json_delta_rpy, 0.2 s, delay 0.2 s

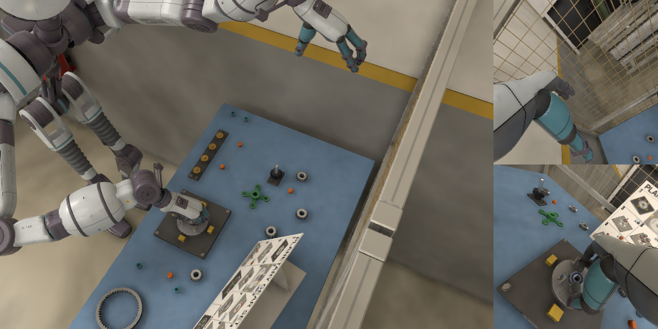R 697 -131 33, 0 1 -100, 94 35 0, 13, tips 24 35 133, 26 81 135, 9 55 79. L 952 189 669, 7 17 -98, -98 -15 -10, 119, tips 21 14 152, 30 -130 154, 6 -130 154. Camera 1253 -597 1458, -31 45 -84, 83 56 -1

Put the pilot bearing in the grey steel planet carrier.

{"right": {"position": {"x": 0.1, "y": 0.2, "z": 5.3}, "grip": 0.08, "middle": {"middle_x": 0.0, "middle_y": 0.0, "middle_z": 1.0}}, "left": {"position": {"x": 0.0, "y": 0.2, "z": 0.0}}}
